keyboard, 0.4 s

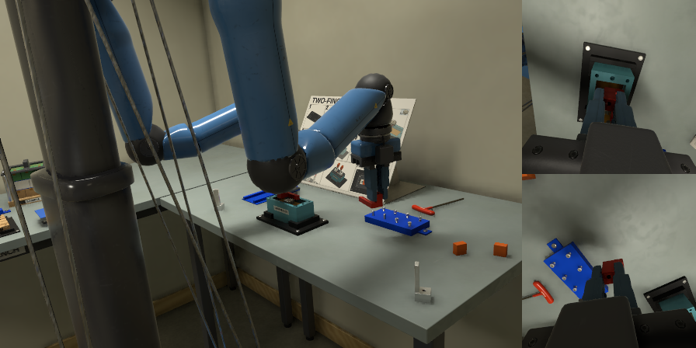R 223 331 931, 0 100 -1, -96 0 -27, 15. L 15 351 1107, 0 100 0, 81 0 59, 15. Base. Camera 1238, -3 27 96, 99 10 0

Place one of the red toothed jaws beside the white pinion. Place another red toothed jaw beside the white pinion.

R> x6 L> f3 x6
